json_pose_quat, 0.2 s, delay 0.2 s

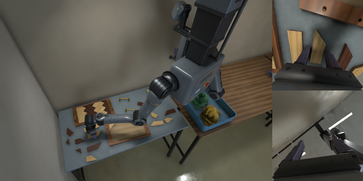R 267 -229 557, 17 13 98, -8 99 -12, 94. L 345 591 20, 0 0 -100, -94 35 0, 52. Camera -336 798 1305, 48 -46 -75, -66 -75 4
{"right": {"position": [0.267, -0.229, 0.557], "rotation": [0.994, -0.065, 0.087, 0.035], "gripper": 0.094}, "left": {"position": [0.345, 0.591, 0.020], "rotation": [0.001, -0.571, 0.821, 0.000], "gripper": 0.052}}

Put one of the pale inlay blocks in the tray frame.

{"left": {"position": [0.345, 0.591, 0.019], "rotation": [0.001, -0.571, 0.821, 0.001], "gripper": 0.049}}
